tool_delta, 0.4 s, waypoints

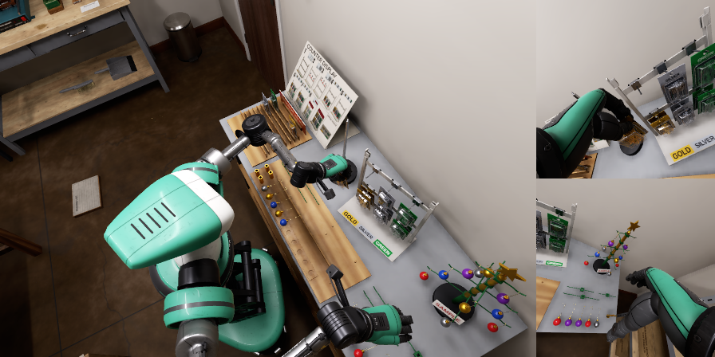R 140 868 101, 0 100 0, 99 0 12, 96, tips 15 -12 123, 21 106 124, 4 106 125, -13 107 122, -28 104 102. L 128 1018 581, 29 95 10, -76 29 -58, 0, tips 15 -42 124, 23 -54 125, 6 -52 125, -10 -43 55, -22 -42 50. Base. Camera 1301, -11 86 50, 99 13 0

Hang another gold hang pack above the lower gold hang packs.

R500500500500500500500 L567479511502500498500t500487495i500505498m499508496r500501500l500500500 B500500500
